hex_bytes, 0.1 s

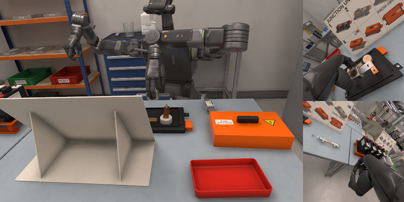R -440 275 1079, 0 100 0, -44 0 -90, 2, tips 18 35 106, 19 58 107, 7 45 62, -10 43 56, -22 42 51. L -22 347 733, 0 100 0, 10 0 99, 27, tips 15 -26 124, 24 -67 125, 6 -67 125, -10 -42 56, -22 -42 51. Base. Camera 467, -4 46 89, 100 8 0

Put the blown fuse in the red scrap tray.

800800800800800800FFF80080080080080080080080080080080080080080080078175B8017FE7F97E4DFD800800800800800800800800800800800800800800800800800800
